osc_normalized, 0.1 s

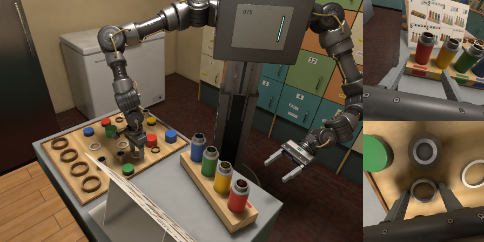R 372 -480 782, 0 0 -100, -65 -76 0, 62. L 544 71 931, 52 -77 -37, -83 -56 0, 74. Base. Camera 1185 -211 1550, -82 -7 -57, -11 99 3

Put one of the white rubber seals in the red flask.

[0.000, 0.000, 0.004, 0.000, 0.000, 0.000, 0.60, 0.000, 0.000, 0.000, 0.000, 0.000, 0.000, -0.35, 0.000, 0.000, 0.000]
